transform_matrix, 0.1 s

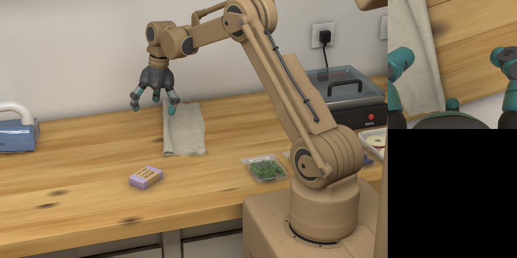R 288 -632 105, 16 1 -99, 69 -72 11, 99, tips 0 -60 120, 52 30 120, -52 30 120. Camera 590 1119 885, -21 -87 -44, -97 25 -4
matrix: 0.709 0.688 0.159 0.288 0.695 -0.719 0.008 -0.632 0.119 0.105 -0.987 0.105; gripper: 0.099; thumb: 0.000 -0.060 0.120; index: 0.052 0.030 0.120; middle: -0.052 0.030 0.120

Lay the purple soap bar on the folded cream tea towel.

matrix: 0.655 0.745 0.125 0.307 0.750 -0.661 0.005 -0.576 0.087 0.091 -0.992 0.110; gripper: 0.100; index: 0.052 0.031 0.120; middle: -0.052 0.031 0.120
